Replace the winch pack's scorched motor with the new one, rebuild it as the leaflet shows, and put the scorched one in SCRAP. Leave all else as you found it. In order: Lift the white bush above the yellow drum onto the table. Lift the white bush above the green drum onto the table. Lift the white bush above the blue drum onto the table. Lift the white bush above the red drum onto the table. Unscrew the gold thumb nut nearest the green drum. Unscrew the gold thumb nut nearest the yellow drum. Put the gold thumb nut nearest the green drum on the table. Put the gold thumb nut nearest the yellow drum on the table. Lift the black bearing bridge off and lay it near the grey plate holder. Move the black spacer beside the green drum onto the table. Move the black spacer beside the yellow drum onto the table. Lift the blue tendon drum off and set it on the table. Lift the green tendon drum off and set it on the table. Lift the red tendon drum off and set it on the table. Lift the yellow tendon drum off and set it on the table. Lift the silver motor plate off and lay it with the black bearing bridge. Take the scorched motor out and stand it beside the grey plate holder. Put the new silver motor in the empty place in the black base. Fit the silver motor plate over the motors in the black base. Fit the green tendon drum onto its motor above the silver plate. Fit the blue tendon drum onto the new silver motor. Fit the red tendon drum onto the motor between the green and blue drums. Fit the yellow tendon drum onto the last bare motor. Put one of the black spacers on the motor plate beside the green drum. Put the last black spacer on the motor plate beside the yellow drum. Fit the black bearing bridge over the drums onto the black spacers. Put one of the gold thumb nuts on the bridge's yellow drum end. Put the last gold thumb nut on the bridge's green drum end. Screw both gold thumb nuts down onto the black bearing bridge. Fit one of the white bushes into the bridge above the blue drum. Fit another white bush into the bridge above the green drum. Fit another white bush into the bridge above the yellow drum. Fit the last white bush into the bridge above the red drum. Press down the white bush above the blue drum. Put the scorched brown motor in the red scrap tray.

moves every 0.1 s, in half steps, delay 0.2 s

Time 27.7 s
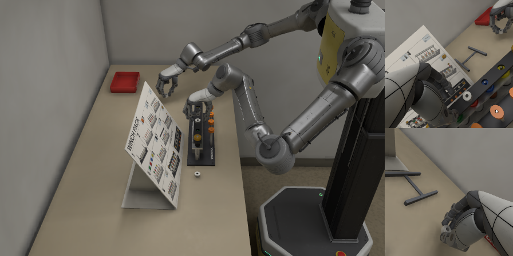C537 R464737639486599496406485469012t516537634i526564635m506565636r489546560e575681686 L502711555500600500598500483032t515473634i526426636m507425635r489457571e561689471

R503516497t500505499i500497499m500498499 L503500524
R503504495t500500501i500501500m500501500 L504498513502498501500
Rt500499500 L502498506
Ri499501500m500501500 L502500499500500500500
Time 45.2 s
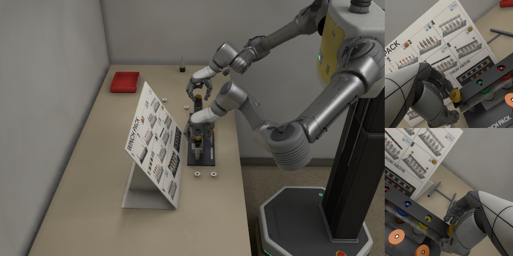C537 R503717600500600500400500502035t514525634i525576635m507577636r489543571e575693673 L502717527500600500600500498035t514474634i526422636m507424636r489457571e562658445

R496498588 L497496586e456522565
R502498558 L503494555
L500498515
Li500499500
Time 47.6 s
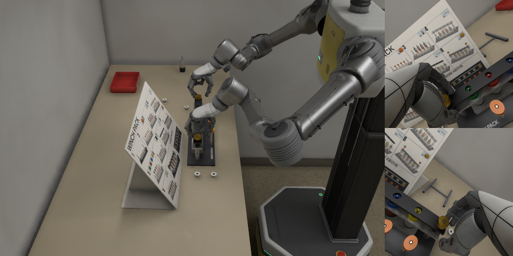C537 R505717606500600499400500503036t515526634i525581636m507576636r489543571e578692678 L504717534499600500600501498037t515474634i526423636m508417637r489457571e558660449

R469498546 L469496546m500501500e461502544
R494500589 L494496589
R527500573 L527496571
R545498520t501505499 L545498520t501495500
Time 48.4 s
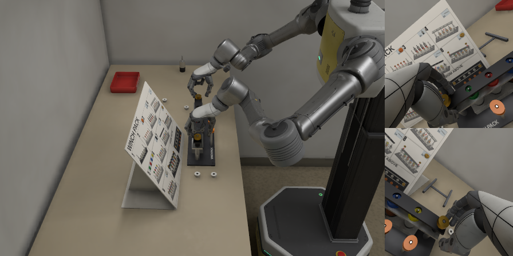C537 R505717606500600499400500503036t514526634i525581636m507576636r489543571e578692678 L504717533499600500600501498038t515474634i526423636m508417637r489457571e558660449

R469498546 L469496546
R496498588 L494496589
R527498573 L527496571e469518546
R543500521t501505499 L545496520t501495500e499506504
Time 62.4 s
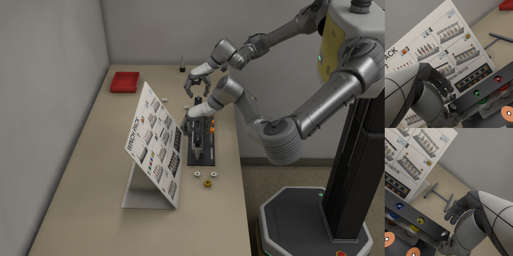C537 R502716604500600500400500502044t514520634i525581635m507581635r489543571e574691675 L500715534500600500600500498044t514479634i526420635m506420636r489457571e557657449

R502514499t501505500i500496500m500495500 L502514499t501496500i500504500m500506500
R502500501501500502500t501505500i500496500m500495500 Lt501496500i500504500m500506500
R502498501i500496500m500495500 Lt500501500i500504500m500506500
Rt500500499i500496500m500499500 Li500504500m500501499
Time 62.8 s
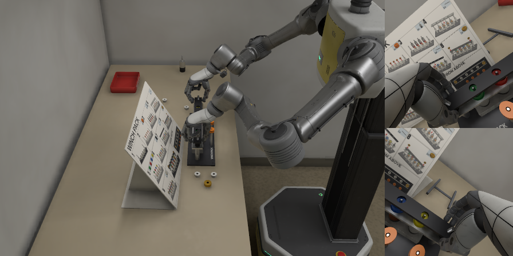C537 R502721604501600500400501502032t515527634i525576635m507574635r489543571e576693675 L500721534500600500600500498032t514474634i526425635m507427636r489457571e558661450

Ri500496500 Li500505500m500500499
Rt501507499i500499500m500496499 Li500505500
Rt502516497i500496499m499493498r500500497 Lt501494499i499501499m500504499
Rt502524494i499493498m499489496 Lt501485497i499504498m499508498r500500497
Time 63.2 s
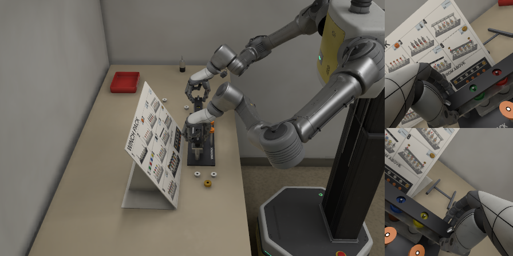C537 R502721604500600500400500502030t515526634i525572636m507573636r489543571e576693675 L500721534500600500600500498031t514476634i526429636m507428635r489457571e558661450

Rt502523493i499491497r500500497 Lt502478494i498508497m499511496
Rt502522493i499490497m500488495r500500497 Lt502478494i499510497r500500497
Rt502522493r500500497 Lt502479494m500511496r500500497
Rt502522493r500500497 Lt501480495r500500497
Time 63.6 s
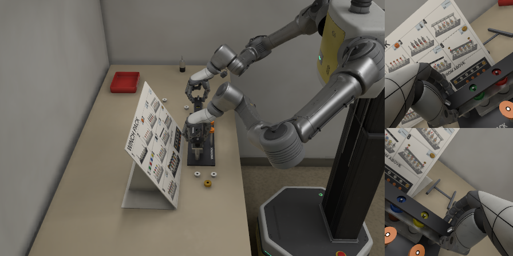C537 R502721604500600500400500502027t515530634i525572635m507572636r489543568e577693675 L500721534500600500600500498027t515473634i525429635m507430635r489457569e558661450

R502494501t502522494r500501497 L502496501t501480494r500500497
R502488499t502522494r500501497 L502490501t501480494r500499497
R502478499t502522494r500501497 L501478502t501479494r500499497
R502466499t502522493r500501497 L502464499t501480494r500499497
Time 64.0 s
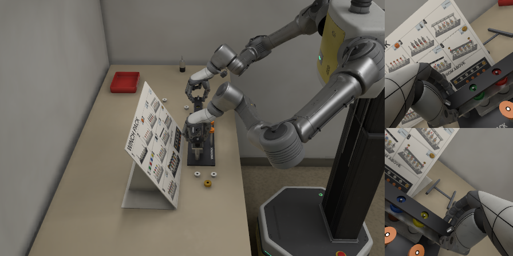C537 R502721604500600500400500502026t515529634i526572635m507572636r489544564e577693675 L500721534500600500600500498027t515473634i526430635m507430635r489456565e558661450

R502460499t502522493e480480504 L502460501t501480495r500499497
R502462499t502522493r500501499 L502462501t501480495
R502472499t502522493r500502499 L502472499t501480495r500499499
Rt502522493 Lt501479494r500499499
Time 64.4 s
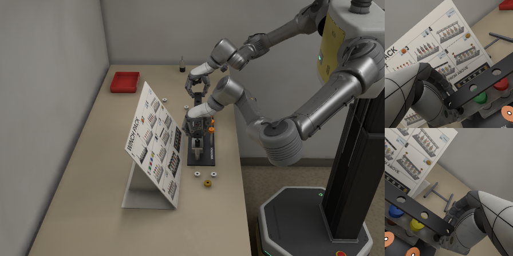C537 R502714604500600500400500502026t515529634i526572635m507572636r489545561e574691675 L500714534500600500600500498027t515473634i526430635m507430635r489455561e558658449

Rt502522493 L502496501t501479494
Rt502522493 Lt501479494
Rt502522493 Lt501479494
Rt502522493 Lt501479495
Rt502522493 Lt501479495
Rt502522493 Lt501479495
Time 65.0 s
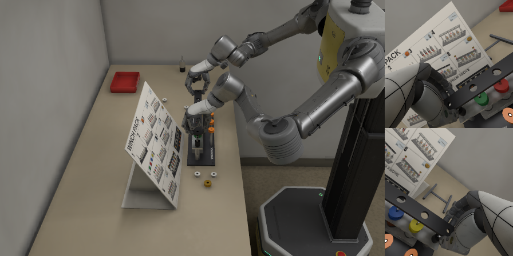C537 R502711604500600500400500502026t515530634i526572635m507572636r489547560e573689676 L500712534500600500600500498027t515473634i526430635m507430635r489454560e557656449

Rt502522493 Lt501479494
Rt502522493 Lt501479494
Rt502522493 Lt501479494
Rt502522493 Lt501479494
R501496502t502522493 L499496504t501479494
R490488517t502522493 L489488520t501479494m499511496e481490520
R475478538t502522493 L476478540t501479494
R461470561t502522493 L461466561t501479494
R452462574t502522493 L452460574t500479494
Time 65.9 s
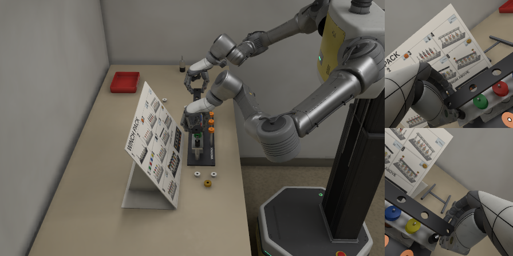C537 R500710607500600500400500502026t515529634i526572635m507572636r489547560e573688677 L498710536500600500600500498027t515473634i526430635m507430635r489454560e555655450

R450456579t502522493 L450456579t500479494
R451456576t502522493 L452456578t500479494e452480580
R451456576t502522493 L451456576t500479494e455476583
R450456574t502522493 L451456576t500479494e459472584
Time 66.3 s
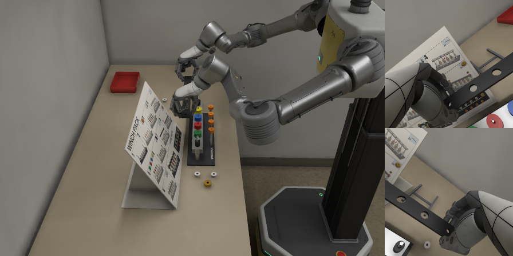C537 R489702623501600500400501502026t515530634i526572635m507572636r489547560e572680684 L488702552501600500600499498027t515473634i526430635m507430635r489454560e545653465

R450456574t502522493 L451456576t500479494
R450458574t502522493 L451458576t500479494
R449460575t502522493 L451460576t500479494
R450470574t502522493 L450470574t500479494
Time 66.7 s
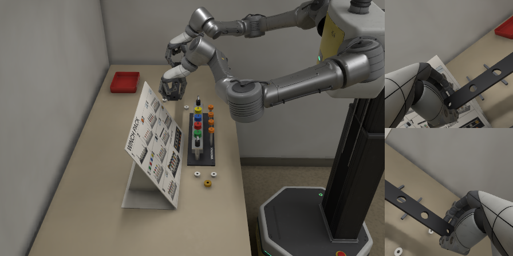C537 R478693640501600500400501502026t515530634i526572635m507572636r489547560e571671690 L476693569501600499600499498027t515473634i526430635m507430635r489454560e536646483

R458512564t502522493 L458512564t500479494
R467556551t502522493 L467556551t500479494
R475584536t502522493 L473584537t500479494e506542559
R482592526t502522493 L480592526t500479494e508544552
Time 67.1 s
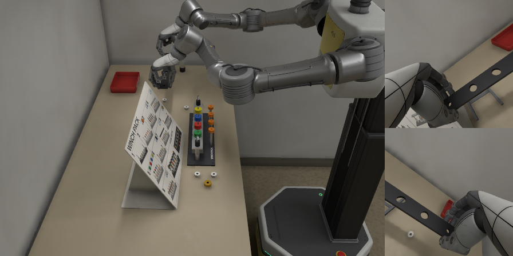C537 R467693655501600500400501502026t515530634i526572635m507572636r489547560e570665692 L466693585501600499600499498027t515473634i526430635m507430635r489454560e532644502

R490598515t502522493 L490596515t500479494e512552542
R496600507t502522493 L496600507t500479494e516558535
R499602502t502522493 L499602504t500479494e519558532
R501604502t502522493 L499602502t499479494e522556535
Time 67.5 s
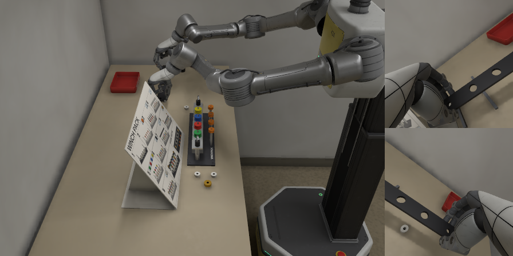C537 R463713662501600500400501502026t515530634i526572635m507572636r489547560e572672690 L462713591501600499600499498027t515473634i526430635m507430635r489454560e534653513

R502600499t502522493 L501600502t499479494e523554537
R504592499t502522493 L502590499t499479494
R503566497t502522493 L503564497t499479494
R505536495t501516496i499492498m499491497 L503536495t499484496i499507498m500509497
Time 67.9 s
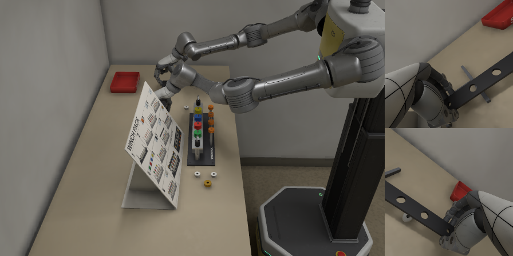C537 R462735663501600500400501502026t515530634i526572635m507572636r489547560e574681685 L461735592501600500600499498027t515473634i526430635m507430635r489454560e538664520

R505516495t500506499i500497499m500497499 L505518495t500495499i500502500m500503499
R503504495t500499500i500501500m500501500 Lt500501500i500499500m500499500
R503500497 L503500497
Ri500501500m500501500 Li500499500m500499500
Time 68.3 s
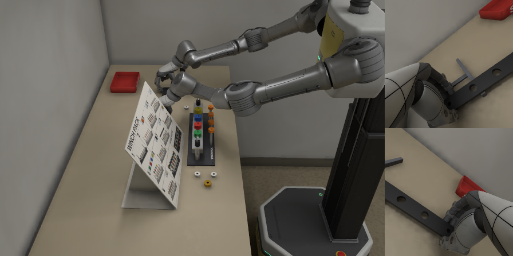C537 R462742663500600500400500502028t515528634i526572635m507573636r489547560e574685682 L461742592500600500600500498028t515474634i526429635m507430635r489454560e541669523

Rt500500499i500501500m500501500 Lt500501500i500499500m500499500
Rt500498500i500503500m500503500 Lt500502500i500497500m500497500
Rt499493500i500507500m500507500r500498503 Lt499506500i500493500m500491500r500501503
Rt499492500r500497507 Li500493500r500502506
Rt499495500r500497507 L503498497t500503500i500494500r500503507
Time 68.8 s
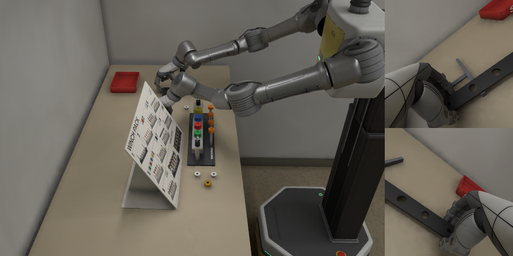C537 R462743663500600500400500502032t515527634i526575635m507575636r489547560e574685682 L461742592500600500600500498032t514476634i526427635m507428635r489454560e541670523

R503496495i500501500r500498507 Lr500502507
Rt500501500r500499505 L503498495t500499500r500501505
R501496498
Lr500499502
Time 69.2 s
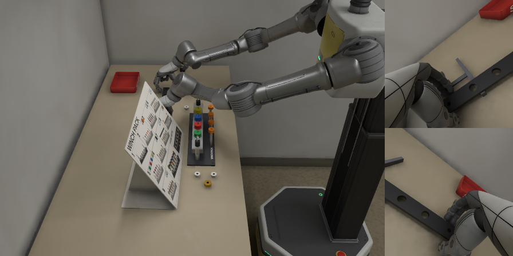C537 R462743662500600500400500502045t514520634i526581635m507581636r489544568e574685682 L461743592500600500600500498045t514480634i526420635m507419635r489457567e541670523

hold
R503492497 L504490499r500500501
R503484497 L504476499
R503476497 L503456497t501496500i500503500m500504500
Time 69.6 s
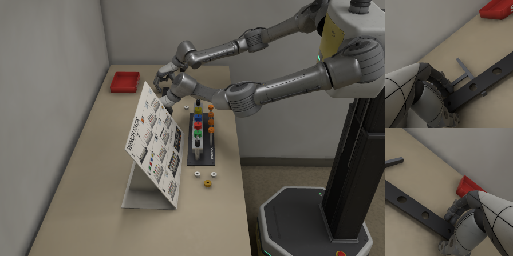C537 R462742662500600500400500502044t514521634i526581635m507581636r489543571e574685682 L461743592500600500600500498044t514480634i526419635m507419635r489456571e541670522

R503470497e491482507 L501434498t501494500i500504500m500505500
R511466487500496500500t501503500i500497500m500495499 L501416498i500504500m500505500
R526466466500490500500t501505500i500495500m500494499 L503402497t501495500i500504500m500504500e477448486
R536468452500488500500 L505394496t500500499i499500500m500501500e477444486
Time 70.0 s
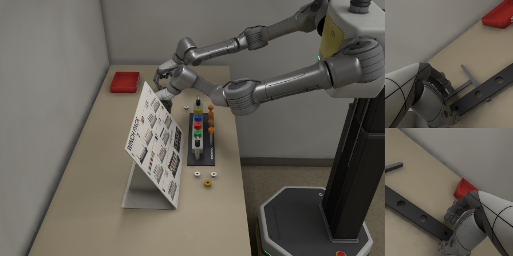C537 R463737662500600500400500502044t514521634i526581635m507581636r489543571e574683683 L461731592500600500600500498037t514475634i526422635m507423635r489457571e539666519

R539464447499486498500t501504500i500496500m500496500 L505392495t500494499i499502500m500503499r500500499e481442485
R540464443499484498500t500501500i499500500m499500500 L509394489499502498500t500499500i500501500m500501500r500499500e484444480
R540466443499486498500t500507498i499497499m499497499r500501499 L513394482499504498500t500499500i500501500r500499500e486446473
R540468445500486500500t500501500i500498500m500499500r500500501 L522402467499508498500t500492498i500505499m500505499r500500498e489450455
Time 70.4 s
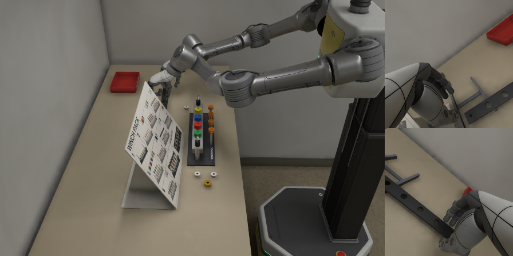C537 R470730652500600500400500492032t515526634i526575635m507575635r489543571e577682687 L461709591499600500600501498030t515471634i525425635m507426635r489457571e535654514

R540466443500486500500t500504499i500498500m500498500r500501500 L534412451499512498500t500501500i500501500m500501500r500501500e495458433
R540466443499486498500t500510498i500495499m500495499r500500498 L544444436499516498500t500495499i500502500m500503499r500500499e505478413
R540464443499484498500t500499501i500500501m500500501r500500501 L551492423499520498500t499505502i500499501m500497501r500500501e514500402
R538466443499484498500t500502500i500498500m500498500r500499500 L556526418499520498500t499503501e524514395
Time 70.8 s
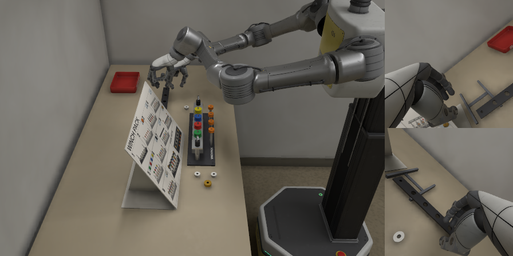C537 R478723640500600501402500482027t515530633i525573635m507573635r489544571e579682689 L467689583499600500600501491024t516468633i525428635m507429635r489457570e532644502

R539466445499486498500t499493502i500502501m500503501r500500502 L558538417499520498500r500500501
R540466445498486499500i500501500 L558540417501520498500
R540468445498486501500 L558542417501522498500
R540474443500486500500 L558542417499522498500
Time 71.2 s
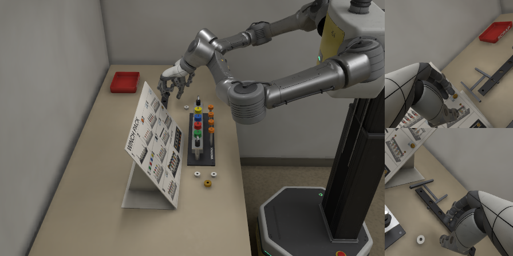C537 R487716628500600500404500471025t515531634i525572635m507572635r489543571e579681690 L478694566499600500597501476029t515471634i525427636m507427636r489456571e537645479

R541482440499484498500 L558544417499520498500
R543488440499484498500 L555544416499520498500e557504415
R543494440500484500500 L556544418499520498500
R538498450500486500500 L552538427499518498500
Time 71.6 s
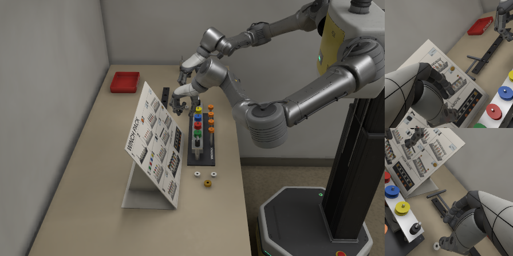C537 R495712615500600500408500460029t515528634i525573635m507573635r489544572e578681689 L491704548499600500592501461029t515472634i525427636m507427636r489456571e548650458

R528500465499490498500 L543530440501516498500
R515500481499494498500 L528520461501510498500
R506500492 L512510484499504498500
hold
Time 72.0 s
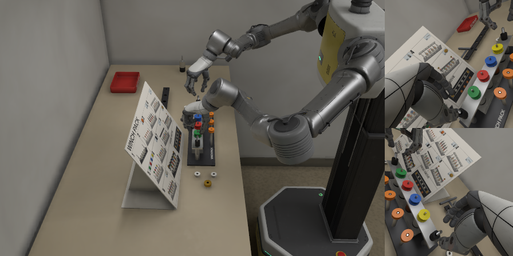C537 R502711606500600500412500452029t515528634i525573635m507573635r489544572e577683686 L500711533499600500586501449029t515472634i525427636m507427636r489456571e561650442

hold
R502498501
hold
hold
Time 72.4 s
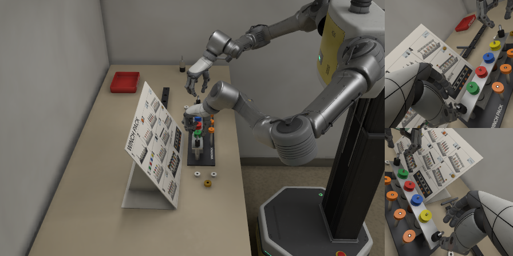C537 R502712605500600500412500452029t515528634i525573635m507573635r489544572e577683686 L501712532500600500586500448029t515472634i525427636m507427636r489456571e563650440

R502498501 L503498503
hold
R502500501
hold
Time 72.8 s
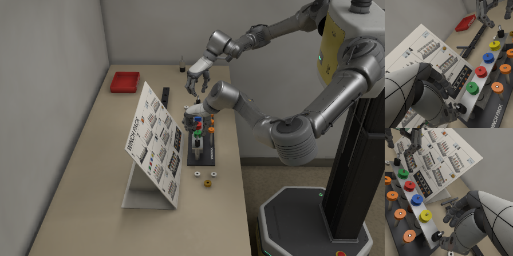C537 R503712605500600500412500452029t515528634i525573635m507573635r489544572e577683686 L501712533500600500586500448029t515472634i525427636m507427636r489456571e563650440

hold
R502510499 L502512499
R502526501 L502526499
R502538501 L502536499
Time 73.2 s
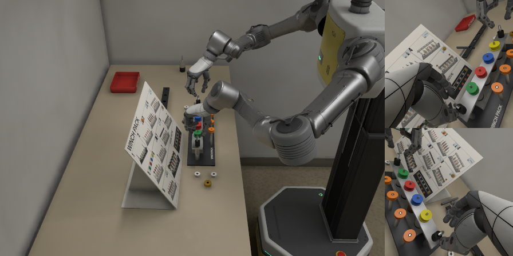C537 R503712605500600500412500452029t515528634i525573635m507573635r489544572e577683686 L501712533500600500586500448029t515472634i525427636m507427636r489456571e563650440

R502542499t501503500i500498500m500498500 L502540499t500497500i500502500m500502500
R502538499t501506500i500495500m500495500 L502540501t501494500i500506500m500505500
R502530501t501506500 L504530501m500506500
R502516501t501505500i500495500m500495500 L504516499t501495500i500506500m500506500
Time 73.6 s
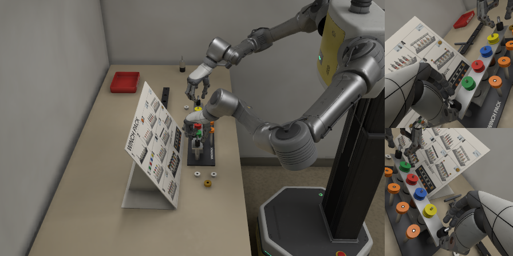C537 R503721605501600500412501452027t515529634i525572635m507572635r489544572e579687685 L501721533500600500586500448027t515470634i525428636m507428636r489456571e564655441

R502504499t501505500i500495500m500495500 L502504499t501496500i500506500m500506500
Rt501505500i500495500m500495500 Lt501496500i500506500m500506500
Rt501505500i500495500m500495500 Lt500501500i500506500m500501500
Rt500503499i500498499m500499499 Lt500496499i500502499m500502499
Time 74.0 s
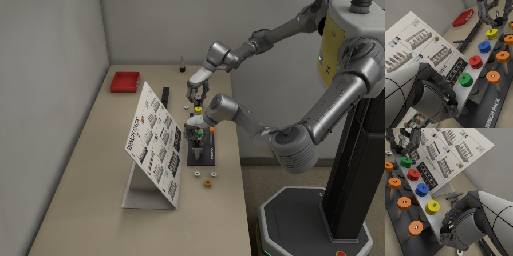C537 R503724605500600500412500452014t516536635i526566636m507566636r489544572e581689684 L501724533500600500586500448014t516465635i526435636m507434636r489456571e564658442

Rt501508497i499497498m500497498r500500498 Lt501491497i499503498m500504497r500500498
Rt501513496i499495498m500495497r500500497 Lt501486496i499504498m499506497r500500497
Rt501513495i499494498r500500497 Lt501490497i499504499m499504498r500500497
Rt501512496i499493498m500494498r500500497 Lt501491498r500500497
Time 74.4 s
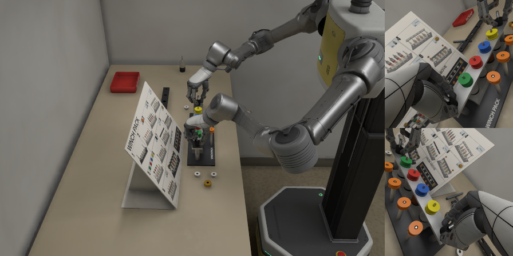C537 R503724605500600500412500452012t516537634i526565635m507565635r489544571e581689684 L501724533500600500586500448012t516465634i526437635m507436635r489456570e564658442

Rt501512496r500500497 Lt501491498i499505498r500500497
Rt501512497r500500497 Lt501491498r500500497
Rt501512496r500500497 Lt501491497m500504499r500499497
Rt501512496r500501497 Lt500491497r500499497
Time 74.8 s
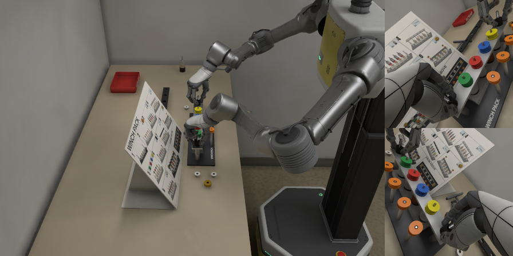C537 R503724605500600500412500452011t516538634i526565635m507565635r489544567e581689684 L501724533500600500586500448011t516464634i526437636m506436635r489456566e564658442

R500498500t501512496r500501497 Lt500491497r500499497
Rt501512496r500501497 Lt500491497r500499497
Rt501512496 Lt500491497
Rt501512496r500501498 Lt500491497i499506498r500499498
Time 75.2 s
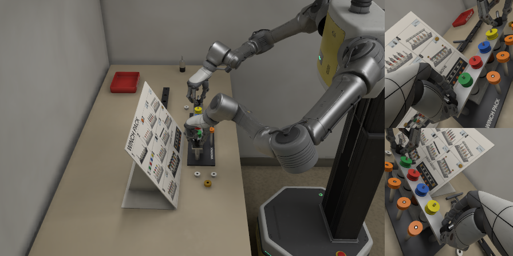C537 R502724605500600500412500452011t516538634i526565635m507564635r489545563e581689684 L501724533500600500586500448011t516464634i526437635m506436635r489455563e564658442

Rt501512496 Lt500491497r500499499
R502494499t501512496r499501499 L502494501t500491497
R502488499t501512496 L502488501t500491497
R502472499t501512496 L502472499t500491497
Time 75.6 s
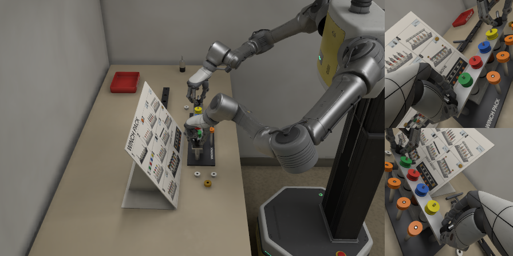C537 R502724605500600500412500452011t516537634i526564635m507564635r489546561e581689684 L501724533500600500586500448011t516464634i526437635m506436635r489454560e564658442

R502450499t501513496r500501500 L502450499t500490497e490462494
R502440501t501513496 L502442499t500490497
R502446501t501513496 L502446501t500490497
R502462499t501512496 L502462499t500490497i498506498
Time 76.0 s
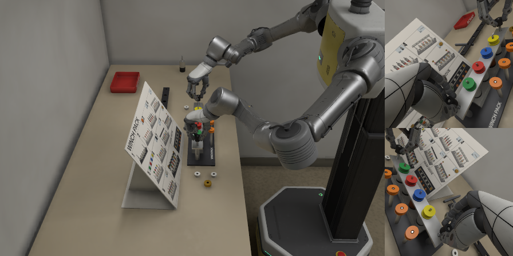C537 R502716605500600500412500452011t516537634i526564635m507564635r489547560e579686685 L501716533500600500586500448011t516464634i526437635m506436635r489454560e564654441

Rt501512496 Lt500490497
Rt501512496 Lt500490497
Rt501512496 Lt500490497
Rt501512496 L502498501t500490497
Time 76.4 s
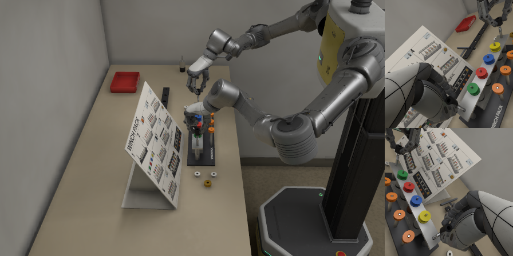C537 R502710605500600500412500452010t516537634i526564635m507564635r489547560e576683686 L501710532500600500586500448011t516464634i525437635m506436635r489454560e563648440

Rt501512496 Lt500490497m501504498
R505498503t501512496 L501498498t500490497
R518498518t501512496 L499498475t499490497
R534498538t501512496 L496500449t499490497
R550502559t501512496 L493510425t499489497
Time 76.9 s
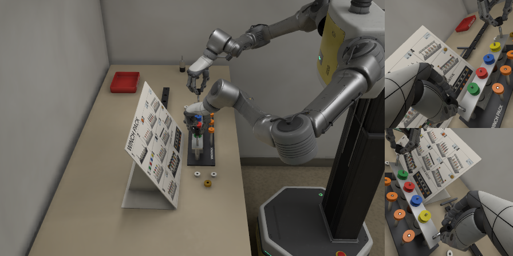C537 R503710606500600500412500452010t516537634i526564635m507564635r489547560e576683686 L501710532500600500586500448011t516464634i525437635m507436635r489454560e563648440

R559512568t501512496 L491526411t499489497m499505498
R552540560500500500500t501512496 L490548415t500488497i499507498
R541570549t501512496 L491568424t500488497e528508482
R530588539t501512496 L492580429t499488497e523516487
